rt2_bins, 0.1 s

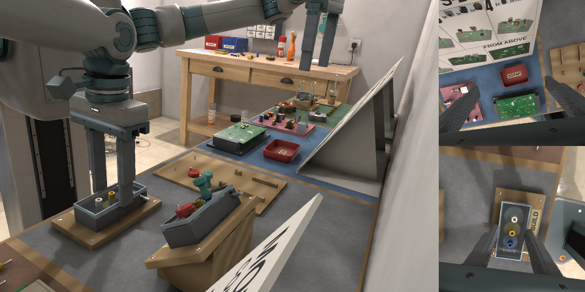R 420 -146 52, 0 -1 -100, -100 -6 0, 54. L 575 345 261, 0 0 -100, 0 -100 0, 128. Camera 820 -436 342, -50 78 -38, 82 57 8

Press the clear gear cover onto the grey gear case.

0 128 128 128 128 128 128 118 128 128 128 128 128 128 0
